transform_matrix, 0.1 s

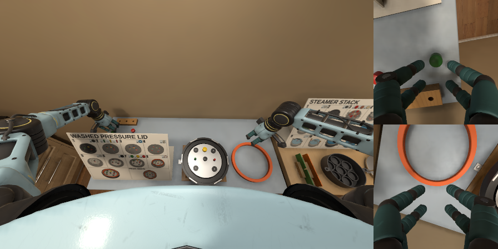R 363 -340 156, 0 0 -100, -41 91 0, 32, tips 18 -24 131, 19 24 131, -19 23 131, -19 -23 131. L 487 468 36, 0 -1 -100, 21 98 -1, 34, tips 18 25 131, 19 -25 131, -19 -25 131, -19 25 131. Base. Head 0 60. Camera 120 0 730, 49 0 -87, 0 -100 0
right matrix: -0.912 -0.411 0.004 0.363 -0.411 0.912 0.000 -0.340 -0.004 -0.002 -1.000 0.156; gripper: 0.032; thumb: 0.018 -0.024 0.131; index: 0.019 0.024 0.131; middle: -0.019 0.023 0.131; ring: -0.019 -0.023 0.131
left matrix: -0.977 0.211 0.000 0.487 0.211 0.977 -0.007 0.468 -0.001 -0.007 -1.000 0.036; gripper: 0.034; thumb: 0.018 0.025 0.131; index: 0.019 -0.025 0.131; middle: -0.019 -0.025 0.131; ring: -0.019 0.025 0.131
base: 0.000 0.000 0.000
head: -0.001 1.052

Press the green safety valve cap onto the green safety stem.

right index: 0.019 0.025 0.131
left matrix: -0.976 0.219 0.002 0.487 0.219 0.976 -0.005 0.468 -0.003 -0.005 -1.000 0.018; gripper: 0.026; thumb: 0.018 0.019 0.131; index: 0.019 -0.020 0.131; middle: -0.019 -0.020 0.131; ring: -0.019 0.019 0.131
